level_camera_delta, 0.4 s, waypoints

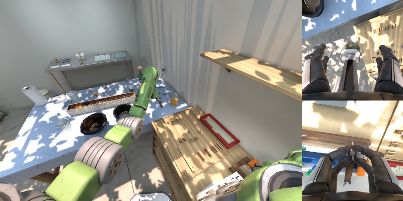R 585 678 114, 0 100 0, -56 0 83, 5, tips 18 -10 146, 18 11 147, -18 9 146, -18 -11 147. L 1 536 520, 0 100 0, 100 0 6, 126, tips 18 74 147, 18 -74 147, -18 -74 147, -18 74 147. Base. Camera 828, 0 69 73, 100 0 0

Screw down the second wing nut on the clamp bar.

R500500500500500500529t500485500i500514500m500516499r500486500 L500500500500500500500 B500500500
